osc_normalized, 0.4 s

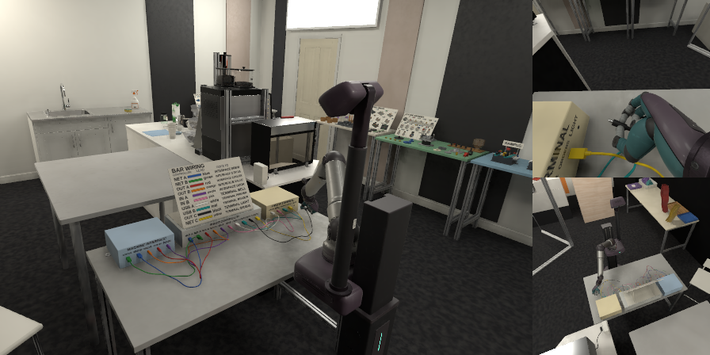R 643 -396 50, 63 3 -78, -24 -94 -23, 0, tips 18 35 106, 19 55 108, 7 44 63, -10 43 56, -22 42 51. Base. Camera -608 924 901, 73 -59 -34, -62 -79 4

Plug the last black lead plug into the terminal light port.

[0.197, 0.006, -0.087, 0.053, 0.261, 0.238, 1.00, 0.000, 0.000, 0.000, 0.000, 0.000, 0.000, 0.000, 0.000, 0.000, 0.000, 0.000, 0.000, 0.000, 0.000, 0.000, 0.000, 0.000, 0.000]
